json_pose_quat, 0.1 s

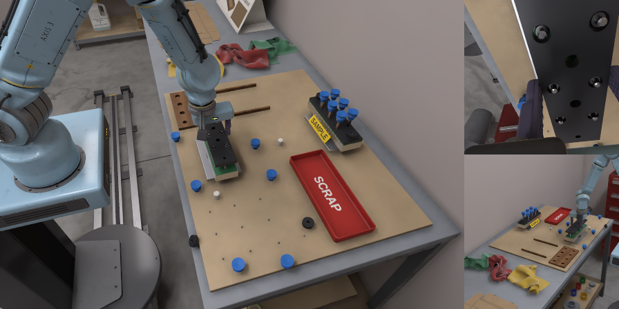R 456 -4 110, 0 0 -100, 100 1 0, 58. Base. Camera 368 -617 683, 18 66 -73, 96 -27 -2
{"arm": {"position": [0.456, -0.004, 0.110], "rotation": [0.001, -0.705, -0.709, 0.000], "gripper": 0.058}, "base": [0.000, 0.000, 0.000]}

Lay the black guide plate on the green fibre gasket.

{"arm": {"position": [0.456, -0.004, 0.104], "rotation": [0.000, -0.705, -0.709, 0.000], "gripper": 0.047}}
